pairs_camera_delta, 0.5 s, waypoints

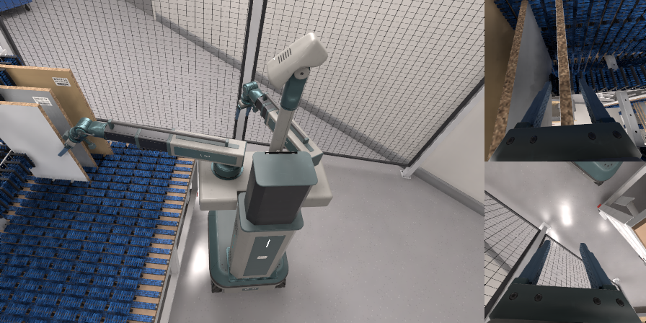R -1 -269 1837, -19 47 86, -86 34 -38, 60. L -856 -60 1500, -71 38 59, -10 78 -62, 56. Camera 2076, 10 -61 -79

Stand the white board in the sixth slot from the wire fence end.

R: position x=+0 y=+0 z=+0 rotation rx=-0.1 ry=+0.0 rz=+0.0 | L: position x=+70 y=+10 z=+1 rotation rx=-0.5 ry=+0.1 rz=-0.1 grip=+14
